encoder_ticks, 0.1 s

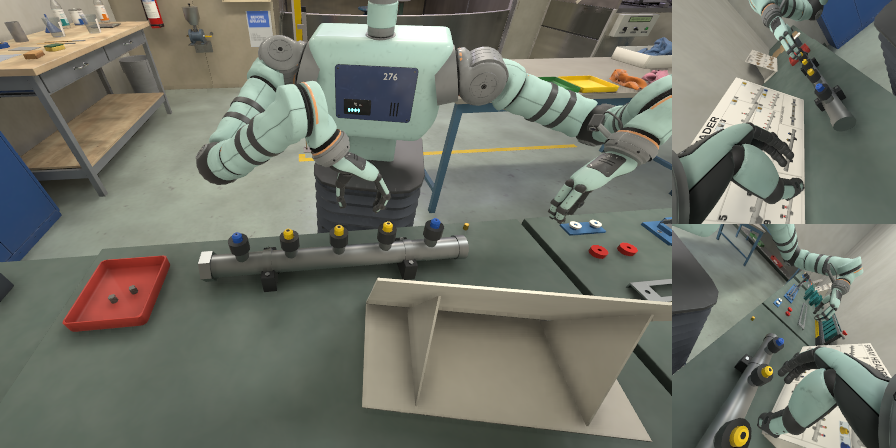R joints 62 27 -32 110 -137 112 126, 401 8 183, 0 -1 -100, -10 100 -1, 49, tips 12 8 104, 20 70 105, 6 70 105. L joints 0 71 29 121 130 -100 7, 368 374 189, 0 0 -100, -64 77 0, 24, tips 12 -21 104, 20 -58 105, 6 -58 105. Torso joints 235. Base. Camera 860 45 528, -75 -13 -65, -18 98 0
2758,2357,1681,3305,491,3324,3483,49,12,8,104,20,70,105,6,70,105,2053,2853,2373,3421,3525,906,2124,24,12,-21,104,20,-58,105,6,-58,105,235,0,0,2048

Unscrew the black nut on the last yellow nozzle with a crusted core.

2760,2283,1644,3303,409,3306,3561,49,12,8,104,20,71,105,6,71,105,2053,2853,2373,3422,3525,907,2125,25,12,-21,104,20,-58,105,6,-58,106,235,0,0,2048
